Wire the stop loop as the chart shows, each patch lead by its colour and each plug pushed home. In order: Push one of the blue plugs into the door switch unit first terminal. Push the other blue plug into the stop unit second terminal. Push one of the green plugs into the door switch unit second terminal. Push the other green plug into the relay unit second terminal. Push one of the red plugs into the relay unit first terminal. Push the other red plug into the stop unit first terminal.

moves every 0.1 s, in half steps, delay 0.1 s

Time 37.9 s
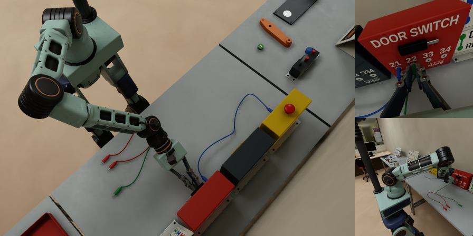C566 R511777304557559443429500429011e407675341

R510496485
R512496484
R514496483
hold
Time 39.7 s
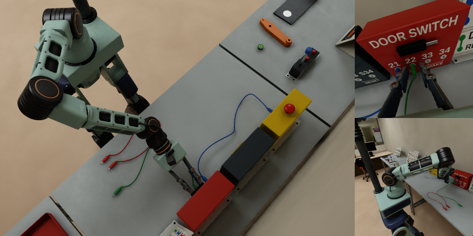C566 R510777303557558443429500429034e406676340

hold
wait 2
R497496504
R495488507
R482478513500506500500
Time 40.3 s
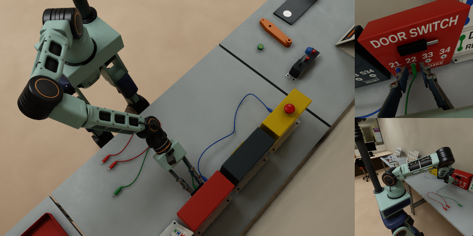C566 R510777304557559443429500429034e406676341

R467468519500512500500
R448464522500524500500
R433464519500538500500e499464514
R419472516498550501500e510478510
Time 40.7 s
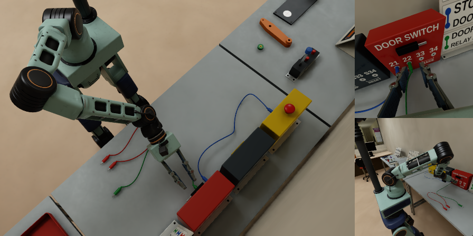C566 R501770308549558436420501439034e405669343

R412482510499558503500
R410494507501562502500
R411500504500564500500e534512499
R410506503499566503500e534524495
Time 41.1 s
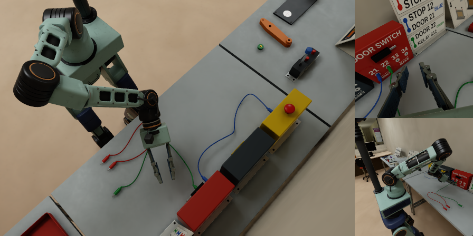C566 R482767311519559421403501477034e408665345

R410512500499566503500e530530492
R411518497499564503500e522536490
R410524495500564500500e514540488
R411534493500562500500e508544486
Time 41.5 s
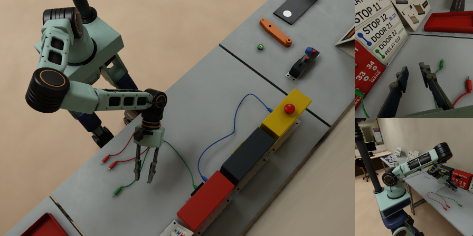C566 R463770311480559422403500524034e413671343

R414542489499558503500e503548485
R426546487501548502500e497548486
R440546488500534500500e490544487
R460536490500520500500e492536491
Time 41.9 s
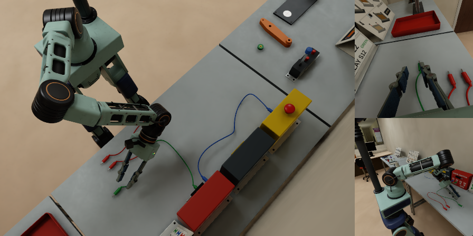C566 R446779308452559435420500560034e413680340

R477526492500510500500
R491514496
R497504499
hold
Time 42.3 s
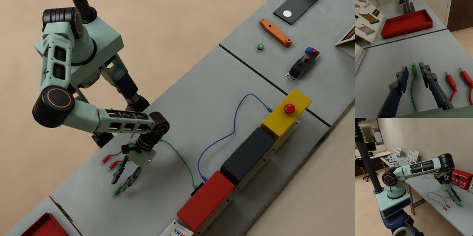C566 R441784307447559439424500565034e412686339

hold
R499506494
R496514489
R492524486
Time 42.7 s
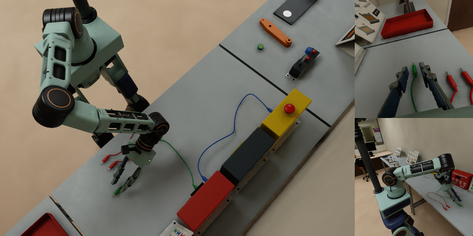C566 R441784306448559439424500565034e411686339

R492528486
R494524490500498500500
R496514493
R496506497
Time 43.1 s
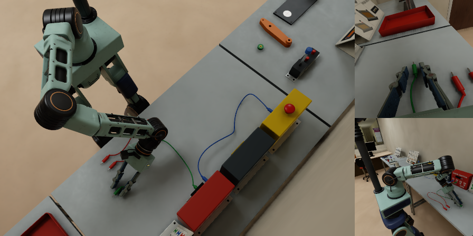C566 R439790304448559438424500565034e412689338

hold
R500500500
hold
R500500500500500500466
R500500500
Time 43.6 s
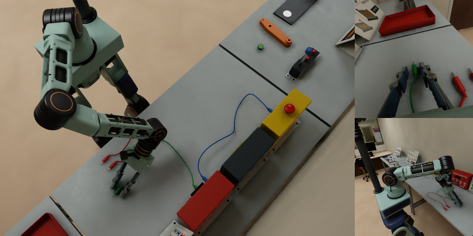C566 R439790303448559438424500564033e411689338

hold
hold
hold
hold
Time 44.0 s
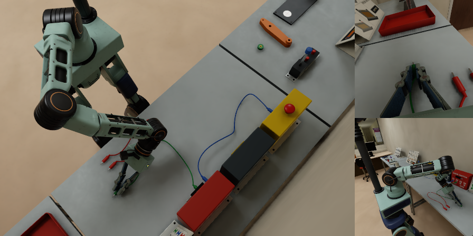C566 R439790303448559438424500564012e412689338

hold
hold
R504490503e496496500
R510476506500496500500e494486501
R522460515500490500500e500474504
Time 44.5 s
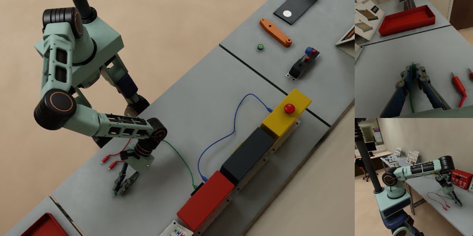C566 R439789303448559438423500564011e411689338

R537448525500482500500e505458509
R557444537500470500500e515450515
R574446546500462500500e523454517
R585456553501458502500e529466516
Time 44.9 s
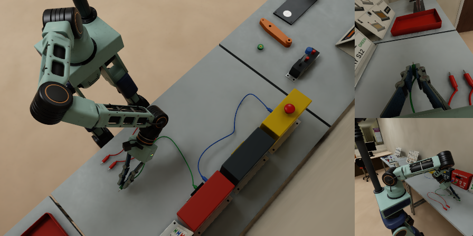C566 R448779309458559431415501552011e412680340

R591468557500454500500e535470517
R596478556500454500500e539478517
R600484559500454500500e542484518
R601490558500452500500e542488518
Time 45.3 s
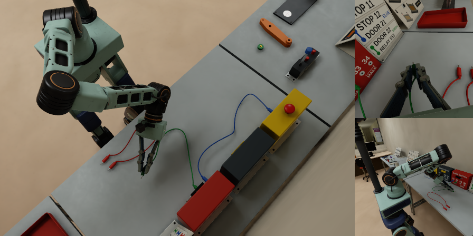C566 R467771321483559421402500521011e420674344

R601494558500452500500e538492515
R603498557500454500500e535496513
R605502556502454499500e533498514
R606504553502452499500e528498514
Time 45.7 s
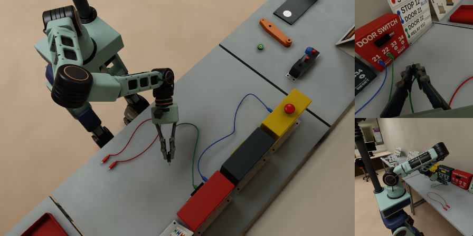C566 R490769333511559420401500487011e429672347

R606506550502452499500e525502511
R606510546502454499500e524506510
R608514541502456499500e526512510
R608518533502460499500e525516507
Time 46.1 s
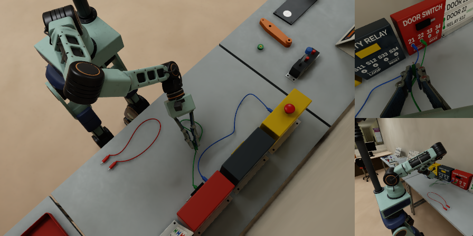C566 R513770344537559428411500454011e436673350

R605520524501464497500e524522505
R593520510501470497500e521524504
R578520500500478500500e518524504
R555516492500488500500
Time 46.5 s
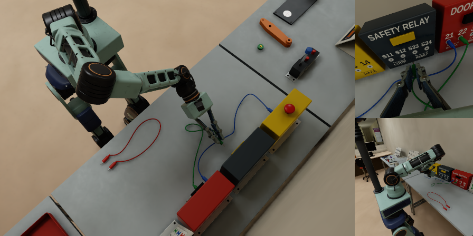C566 R536775350555559440426500432011e442677352

R532512491
R514506492
hold
hold
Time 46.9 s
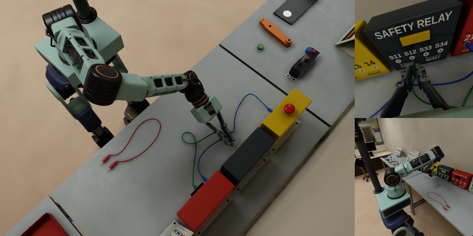C566 R544777348558559443430500428011e445680353

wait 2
R501500497
R507500492502498499500
R513500486
R516500484
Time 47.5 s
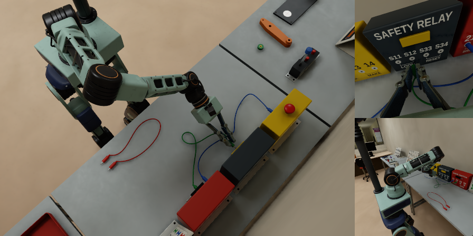C566 R545777347558559444430500428011e445680353

R516498484
R515500487
R514500483
R515500482
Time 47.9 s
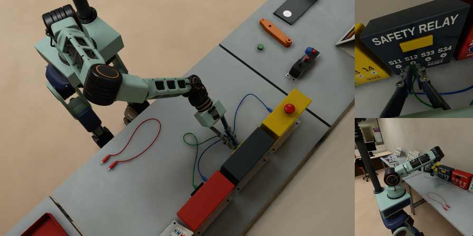C566 R548777345558560445431501428011e445681353

R513498486
R512498484
R514496483
R512496484
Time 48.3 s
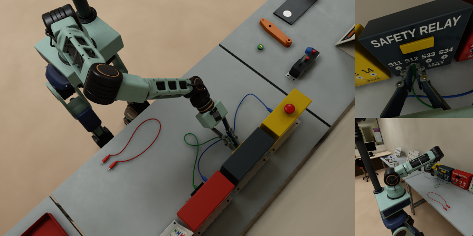C566 R549777343558560445431501428011e446680353

R511496482
R513496481
R514496481
hold
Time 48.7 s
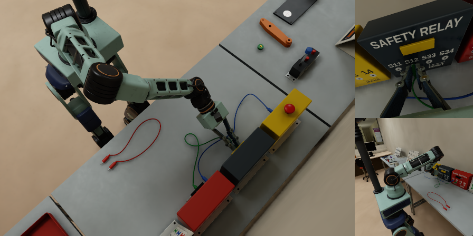C566 R549777343558561446431501427011e446680353

hold
hold
R508498486
R505498493
R501500497
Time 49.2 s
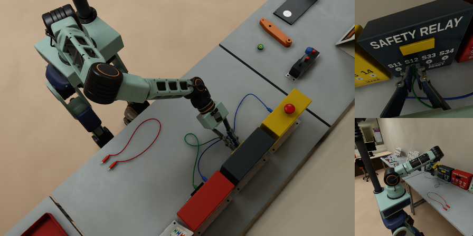C566 R549777343558560445431501428011e446680353

R498500501
R498500501
R498500501
hold
hold
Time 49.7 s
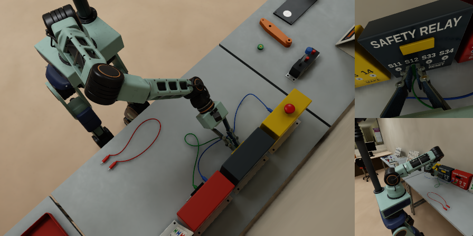C566 R549777343559559444431501428011e446681353

R498500501500500500522
hold
hold
hold
hold
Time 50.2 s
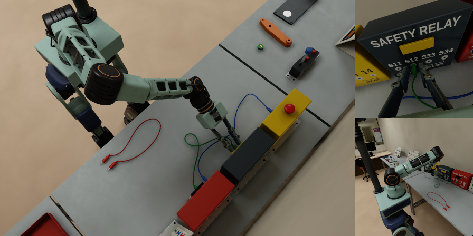C566 R549777343559559444431501428033e446681353

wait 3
R497494504
R492488507
R475476512500506500500
R454468517500512500500e483470498
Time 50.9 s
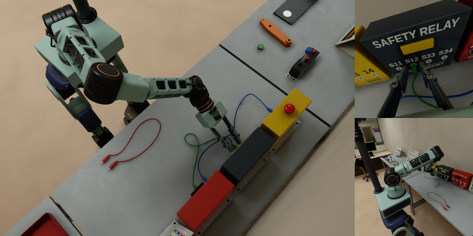C566 R548776344559559444431500428033e446679353

R429464517500520500500e481466499
R406466512500530500500e483466503
R389474507499540503500e490472506
R377484502499548503500e496484505
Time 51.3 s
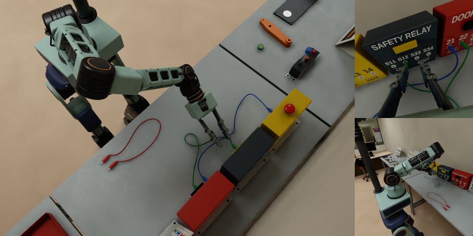C566 R534769347550559437421501438033e442672354

R374492497499550503500e496490500
R373496494501550502500e494500497
R373500494500550500500e492506493
R372504492499552503500e493510492
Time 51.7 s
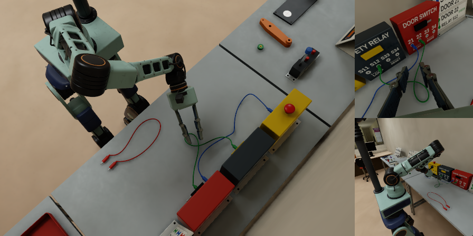C566 R507766348526560424405501469033e439669353

R373506491499552503500e492502493
R373508491501550502500e492486502
R372512489501550502500e489480504
R371514487501550502500e486480503
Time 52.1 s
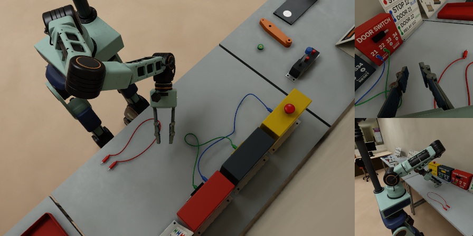C566 R480767346497561420400501504033e437668352

R373518486501550502500
R375522485501548502500
R377532484501546502500e454520471
R383536483500544500500e448528469
